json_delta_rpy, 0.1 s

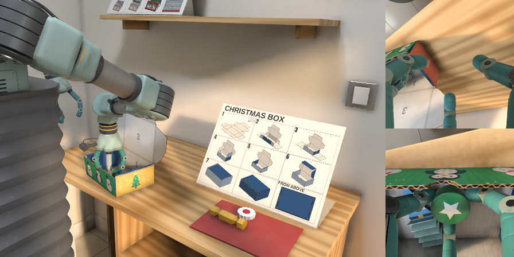R 431 6 35, -1 0 -100, 70 71 0, 43, tips 0 -29 146, 27 15 146, -25 14 146. L 442 244 191, 12 -22 -97, 11 97 -20, 66, tips 0 41 147, 36 -20 147, -35 -20 147. Base. Camera -270 -809 540, 79 53 -31, 57 -82 3

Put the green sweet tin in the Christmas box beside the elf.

{"right": {"position": {"x": -0.3, "y": 0.2, "z": -4.0}, "grip": 0.20}}
